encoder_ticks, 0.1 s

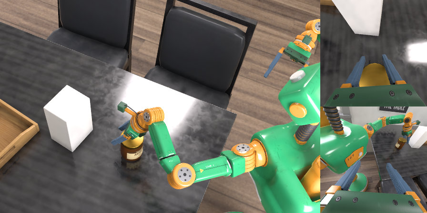R joints 118 43 -86 79 -16 96 -65, 279 -50 243, -43 73 -53, 85 52 3, 80. L joints 63 97 -43 94 -108 88 44, 341 513 83, 36 39 -85, 74 -67 1, 52. Torso joints 729. Camera -397 743 1349, 52 -27 -81, -36 -93 7
3392,2541,1068,2942,1865,3142,1305,80,2766,3146,1564,3122,818,3046,2553,52,729

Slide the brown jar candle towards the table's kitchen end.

3392,2542,1068,2943,1865,3141,1305,80,2771,3204,1555,3209,881,3069,2602,52,729
